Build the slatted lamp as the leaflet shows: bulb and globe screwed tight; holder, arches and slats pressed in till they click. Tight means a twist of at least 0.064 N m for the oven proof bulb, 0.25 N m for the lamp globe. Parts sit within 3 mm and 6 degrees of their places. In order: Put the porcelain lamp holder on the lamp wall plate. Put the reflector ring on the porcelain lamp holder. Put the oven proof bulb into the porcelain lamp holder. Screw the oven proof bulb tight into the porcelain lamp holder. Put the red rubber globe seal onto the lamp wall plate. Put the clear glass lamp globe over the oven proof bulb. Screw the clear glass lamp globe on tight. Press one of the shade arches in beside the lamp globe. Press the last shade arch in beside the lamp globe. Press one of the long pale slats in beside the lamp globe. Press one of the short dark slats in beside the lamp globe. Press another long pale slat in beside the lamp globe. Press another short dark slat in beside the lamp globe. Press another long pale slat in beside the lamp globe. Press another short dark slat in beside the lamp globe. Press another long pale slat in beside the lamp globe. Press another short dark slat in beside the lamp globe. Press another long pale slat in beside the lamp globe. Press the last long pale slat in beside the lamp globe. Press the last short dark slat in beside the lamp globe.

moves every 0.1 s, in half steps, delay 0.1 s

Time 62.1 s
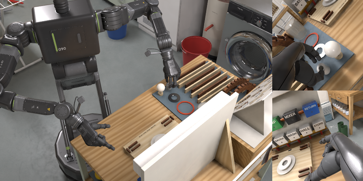C547 R467772441580558518522500402072t515488623i515605624m506544574r490540566l478539560e346736471 L538798545500600500461500592027t516470622i523429624m506428624r490460564l479461558e512739644

Lt500508501
Lt500503500
Lt500501500
hold
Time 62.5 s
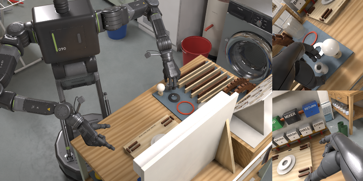C547 R467772441580558518522500402072t515488623i515605624m506544574r490540566l478539560e346736471 L538800545500600500461500592046t515484624i524423625m506423625r490460566l479461559e512740644

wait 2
Lt500495500i500505500m500505500
hold
Lt500495500i500505500m500505500
Lt500496500i500505500m500505500
Lt500497500i500505500m500505500
